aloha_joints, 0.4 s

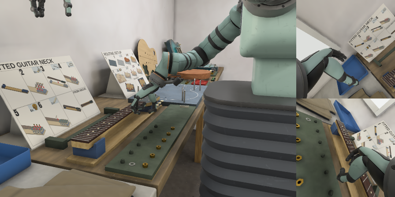R joints 41 33 -68 113 44 -80 73, 369 -13 65, -1 0 -100, 82 57 0, 15, tips 14 20 90, 14 59 91, 5 37 62. L joints 77 75 -54 110 102 -95 82, 501 255 389, 0 0 -100, -100 0 0, 70, tips 12 2 105, 18 -80 105, 3 -81 105. Torso joints 383. Base. Camera 77 774 329, 32 -92 -24, -94 -33 0
[1.350, 1.316, -0.938, 1.920, 1.772, -1.655, 1.430, 0.87, 0.012, 0.002, 0.105, 0.018, -0.080, 0.105, 0.003, -0.081, 0.105, 0.714, 0.581, -1.188, 1.980, 0.763, -1.390, 1.280, 0.19, 0.014, 0.020, 0.090, 0.014, 0.059, 0.091, 0.005, 0.037, 0.062, 0.383, 0.000, 0.000, 0.000]

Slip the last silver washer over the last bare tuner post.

[1.345, 1.315, -0.938, 1.921, 1.767, -1.651, 1.429, 0.87, 0.012, 0.002, 0.105, 0.017, -0.080, 0.105, 0.003, -0.081, 0.105, 0.742, 0.363, -1.236, 1.852, 0.716, -1.466, 1.340, 0.19, 0.014, 0.021, 0.090, 0.014, 0.059, 0.091, 0.005, 0.037, 0.062, 0.385, 0.000, 0.000, 0.000]
